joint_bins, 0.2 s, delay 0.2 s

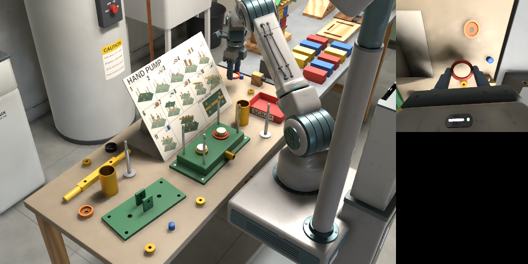R joints 25 49 -20 77 18 57 -57, 559 -365 70, 0 0 -100, 16 -99 0, 53. Torso joints 505. Base. Camera -292 920 965, 49 -62 -61, -78 -63 0

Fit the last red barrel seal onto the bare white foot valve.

118 105 119 156 127 126 150 118 128 128 128 128
